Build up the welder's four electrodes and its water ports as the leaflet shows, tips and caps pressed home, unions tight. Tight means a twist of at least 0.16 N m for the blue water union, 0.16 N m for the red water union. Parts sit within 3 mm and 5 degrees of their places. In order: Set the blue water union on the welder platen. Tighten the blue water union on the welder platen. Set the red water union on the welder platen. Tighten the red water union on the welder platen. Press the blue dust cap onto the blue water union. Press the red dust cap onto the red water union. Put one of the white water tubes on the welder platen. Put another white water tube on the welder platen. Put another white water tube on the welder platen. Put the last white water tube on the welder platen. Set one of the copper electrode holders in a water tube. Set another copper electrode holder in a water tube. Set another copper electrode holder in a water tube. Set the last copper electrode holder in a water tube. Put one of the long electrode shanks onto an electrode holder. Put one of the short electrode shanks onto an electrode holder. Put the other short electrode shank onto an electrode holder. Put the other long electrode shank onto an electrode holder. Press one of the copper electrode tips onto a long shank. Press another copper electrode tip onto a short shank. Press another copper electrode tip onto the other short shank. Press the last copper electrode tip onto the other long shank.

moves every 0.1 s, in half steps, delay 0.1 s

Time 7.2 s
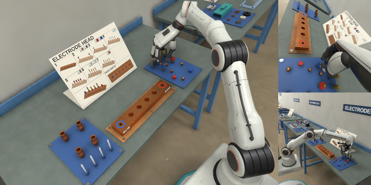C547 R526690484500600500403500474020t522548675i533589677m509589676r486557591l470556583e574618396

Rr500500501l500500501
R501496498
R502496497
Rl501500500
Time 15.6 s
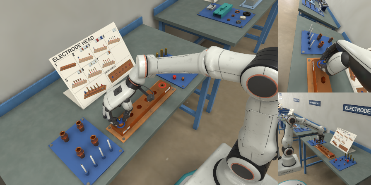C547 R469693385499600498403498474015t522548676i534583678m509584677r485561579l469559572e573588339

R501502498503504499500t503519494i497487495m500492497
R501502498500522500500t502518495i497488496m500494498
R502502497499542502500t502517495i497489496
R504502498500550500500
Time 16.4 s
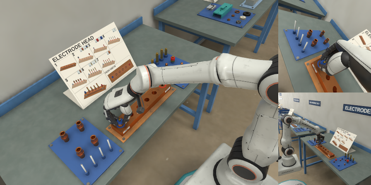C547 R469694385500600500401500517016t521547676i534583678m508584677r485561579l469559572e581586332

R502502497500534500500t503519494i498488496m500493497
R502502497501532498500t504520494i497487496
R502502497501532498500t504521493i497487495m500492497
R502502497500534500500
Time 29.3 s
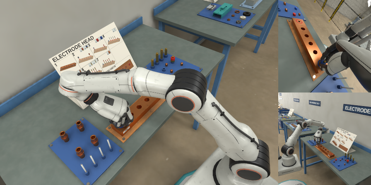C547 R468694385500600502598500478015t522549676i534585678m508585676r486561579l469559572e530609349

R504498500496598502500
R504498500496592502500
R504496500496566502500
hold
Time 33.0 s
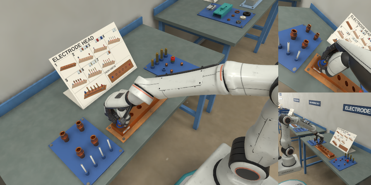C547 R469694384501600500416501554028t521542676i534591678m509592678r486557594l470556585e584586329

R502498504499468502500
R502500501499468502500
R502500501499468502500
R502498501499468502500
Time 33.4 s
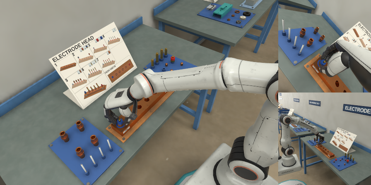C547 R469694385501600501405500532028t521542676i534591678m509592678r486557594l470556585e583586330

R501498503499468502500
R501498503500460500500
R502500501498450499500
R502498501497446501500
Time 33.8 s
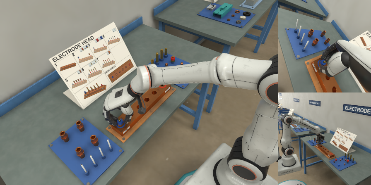C547 R469694385500600501400500505028t521542676i534591678m509592678r486557594l470556585e579587333

R501500503497444501500
R501500503498432499500
R503500502498420499500
R502500501498408499500
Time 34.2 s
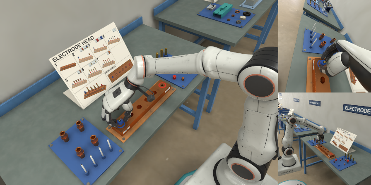C547 R469694385500600501408500460028t521542676i534591678m509592678r486557594l470556585e570589341

R501502503499400497500
R501502503499396494500
R502502501499398494500
R500502500499424494500
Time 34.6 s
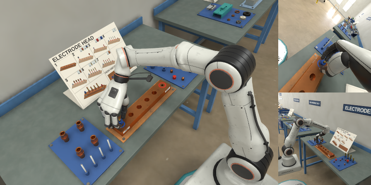C547 R469694385498600501459501409029t521542676i534591678m509592678r486557594l470556585e554596354

R500500500499464494500
hold
hold
hold
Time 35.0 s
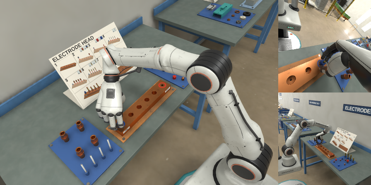C547 R469694385499600501493500400029t521542676i534591678m509592678r486557594l470556585e546602359

R503500499
hold
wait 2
Rt500504500i500496500m500496500
R503498499500502500500
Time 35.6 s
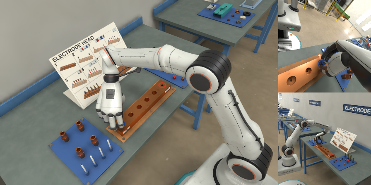C547 R469694385500600500492500400028t521542676i534591678m509592678r486557594l470556585e546602359

Ri500496500m500495500
R503496499500502500500t500503500i500496500m500495500
R503496499499504502500i500496500
R502498501t500504499i499498499m500498499
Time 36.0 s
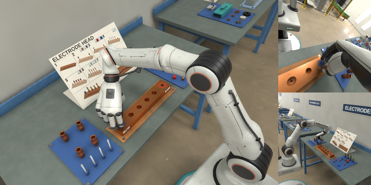C547 R469694385500600500491500400020t521545676i534586678m509586678r486557594l470556585e546602359

R502498501500504500500t501517494i498493497m500493496r500500497l501500497
R503498499500510500500t503529489i497487495m499487493r500500496l501501496
R503498499500544500500t503531488i497484494m499485493r500500496
R503496499500580500500r500500496l501501496
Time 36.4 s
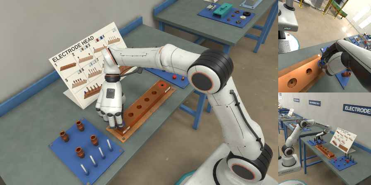C547 R469694385500600500482500402016t522548675i533585677m508585677r486557590l470556582e547601359

R504496498501600503500r500500496
R504496498502606504500r500500496l501501497
R504496498502600504500i498485495r500501496l500501497
R503496499502590504500
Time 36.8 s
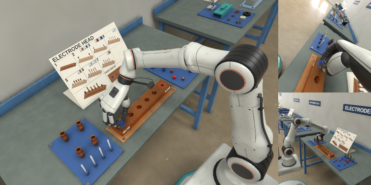C547 R469695385502600499421501439016t521548675i533585677m508585677r486557586l470557578e562592349

R503494499502578504500r499501496l500501497
R503494499502564504500
R501494498503554502500r499501497l500501497
R501496498502550501500
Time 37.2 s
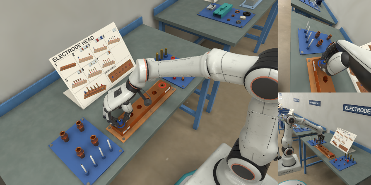C547 R469695385500600499401500490016t521548675i534585677m508585677r486558582l469559574e575587337

R501496498502548501500r500502498l500501498
R503496499502542501500
R501496498503534499500
R501496498503532499500r499502499
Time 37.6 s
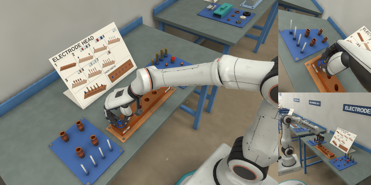C547 R469695385500600499403500524016t521548675i534585677m508585677r486560580l469560572e581586332

R501496498500532500500
R501496498500530500500
R501496498501530498500
R501496498501534498500
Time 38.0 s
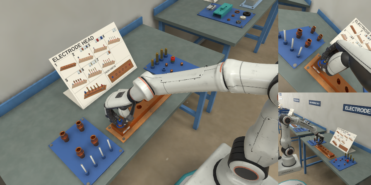C547 R469695385500600499411500546015t521548675i534585677m508585677r485561579l469560572e583586330

R501496498500534500500
R501496498500534500500
R501496498501534498500
R500496500501534498500
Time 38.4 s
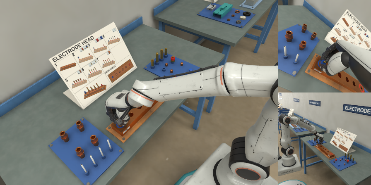C547 R469695385499600500426500568015t520548675i534585677m508586677r485561579l469560572e584586329

R500496500499536497500
R501496498499548497500
R501496498498566499500
R500498500498580499500
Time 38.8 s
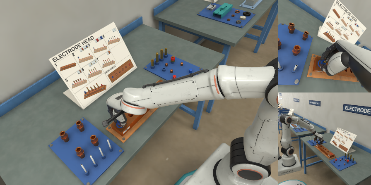C547 R469695385499600500452500588015t520549675i534585677m508586677r485561579l469560572e581586330

R500498500499590497500
R500498500499596497500
R500498500497602498500
R500498500497604498500
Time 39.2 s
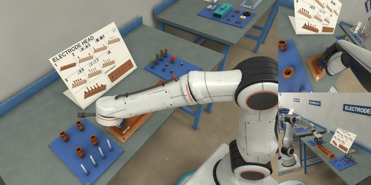C547 R469694385498600501520499598015t520548675i534584677m508586677r485561579l469560572e565589332

R500498500497604498500
R502498501495606497500
R502498501494604499500t506530488m500485493
R502498501496604500500
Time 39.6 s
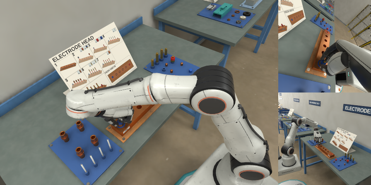C547 R468694385500600501584499555015t520548675i534584677m508585677r485561579l469560572e543598338

R502498501497606501500
R503498502496608502500
R503498502496604502500
R503498502496604502500
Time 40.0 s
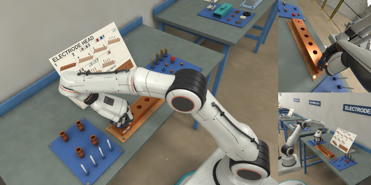C547 R468694385501600502598500478016t521548675i534584677m509585677r485561579l469560572e530609349

R503498502495598504500
R503498502497592505500
R504498500498566503500
R504498500498530503500
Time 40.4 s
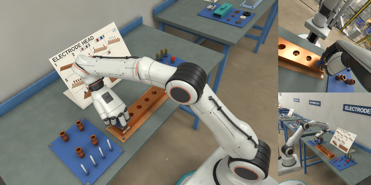C547 R468695385502600501560500420016t521548675i534584677m509586677r485561579l469560572e531611358

R503498499
hold
hold
Rt503521493i498489496m500489496
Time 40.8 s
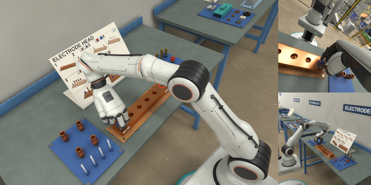C547 R468695385501600500555500417016t521548675i534584677m509585677r485561579l469560572e533610359

R503498499499498502500t501506498i499497499m500497499
Rt500499500i500501500m500501500
R503498499502490501500t500499500i500501500m500502500
R503498499502460501500t500499500i500502500m500503500
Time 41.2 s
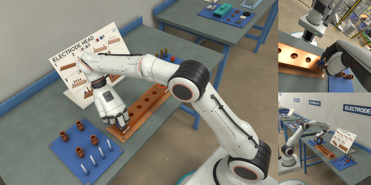C547 R468694385500600499557500418019t521546676i534586678m509586677r485561579l469560572e533610359

R501498498502430501500t500498500i500502500m500503500
R501500498501410498500t500498500i500503500m500503500
R501498498502400497500
R500498496504394498500t500498500i500502500r500498503l501498503
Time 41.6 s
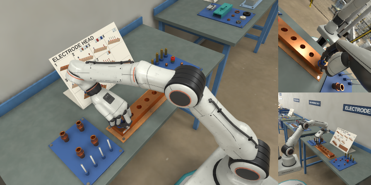C547 R468695385499600499591501459024t521544676i534589678m509590677r485561579l469560572e530611355

R502498497503394499500i500502500r500499505l500498504
R504498498503392499500m500501500r501497510l500497508
R503496499504394498500t500499501l500499504
R502496497503394499500t500499501r500500505l501500503
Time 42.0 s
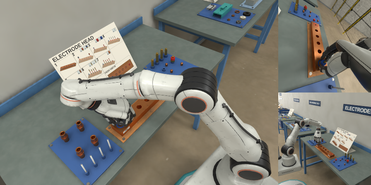C547 R468695385499600499593501538027t521543676i534591678m509591677r486558587l468557578e535604343

R502496497503394499500r500500503l501500502
R504494498503394502500r500500503
R504494498503394502500l500500502
R506496499503396502500m500500501r500499502l500500502
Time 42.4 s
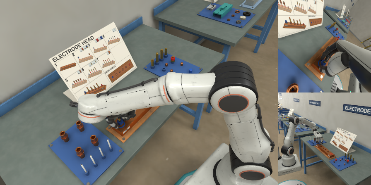C547 R468695385501600499538501593028t521542677i534591678m509591677r486558592l469557581e552593335

R505496496503400502500r500499502l500500502
R504496498501408503500
R504496500501418503500l501499501
R506496501500424504500l501499501
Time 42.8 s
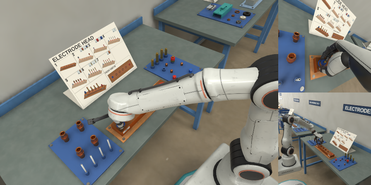C547 R469695384502600500467501594028t521542677i534591678m509591678r486557594l469557583e573587331

R504496500500436504500l501499501
R503494502500454504500
R503496502501464503500
R503496502501466503500
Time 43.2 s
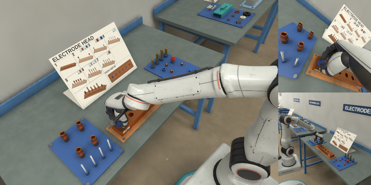C547 R469695384501600500430501571028t521542677i534591678m509591678r486557594l470556584e582586330

R503498502501468503500
R503498502499468502500
R503498502499468502500
R501498503499468502500
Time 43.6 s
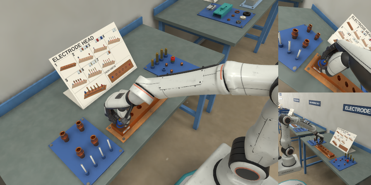C547 R470695384501600500414501551028t521542677i534591678m509591678r486557594l470556584e584586329

R501498503499468502500
R501498503499468502500
R503498502499468502500
R502498501499468502500
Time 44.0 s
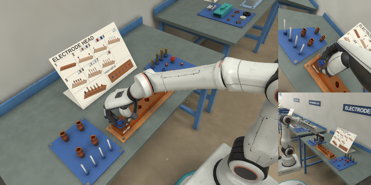C547 R469695385501600501404500529028t521542677i534591678m509591678r486557594l470556584e582586330

R502498501499468502500
R502498501498462499500
R502498501498452499500
R501498503499446502500
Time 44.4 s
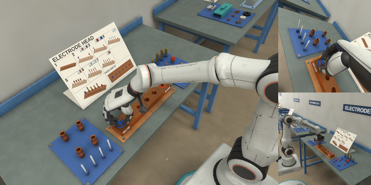C547 R469694385501600501400501501028t521542677i534591678m509591678r486557594l470556584e579587333

R501500503497444501500
R501500503498434499500
R501500503498420499500
R502500501498408499500
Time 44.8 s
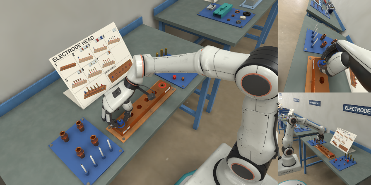C547 R469694385499600502411500455028t521542677i534591678m509591678r486557594l470556584e571588341

R502502501498400496500
R502502501499398494500
R501502503499398494500
R499500502498420496500
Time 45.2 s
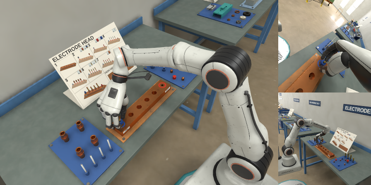C547 R469694385498600501467501406028t521542677i534591678m509591678r486557594l470556584e555596354

R500500500499460494500
R503500499499490494500
hold
hold
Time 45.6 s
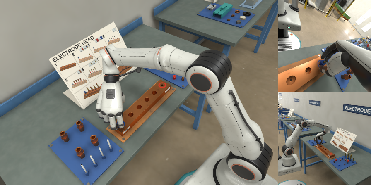C547 R469694385499600500493500400028t521542677i534591678m509591678r486557594l470556584e546602359

hold
hold
Rt500505500i499496501m500494500
R503498499500502500500
R503498499500504500500t500505500i500495500m500494500
